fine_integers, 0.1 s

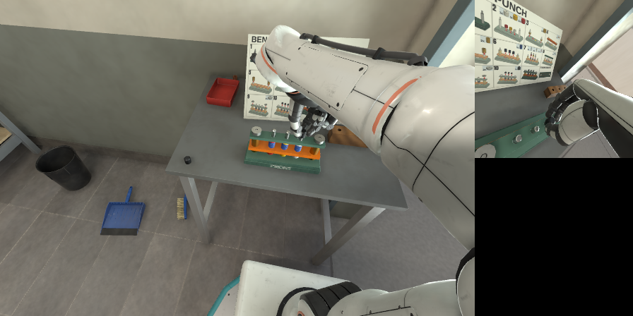R 515 70 146, -1 -2 -100, 64 -77 1, 10, tips 21 48 176, 34 79 178, 8 81 177, -15 61 79, -32 60 72. Base. Camera 15 171 597, 62 12 -78, 19 -98 0
51501,7028,14567,29399,10720,-278,1027,2081,4839,17602,3438,7931,17762,841,8062,17709,-1453,6071,7942,-3175,5969,7220,0,0,0

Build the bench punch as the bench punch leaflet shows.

51524,7090,14227,29403,10722,-291,0,2381,7439,16702,3138,6731,17262,804,6832,17118,-1470,6090,7922,-3118,5973,7206,0,0,2
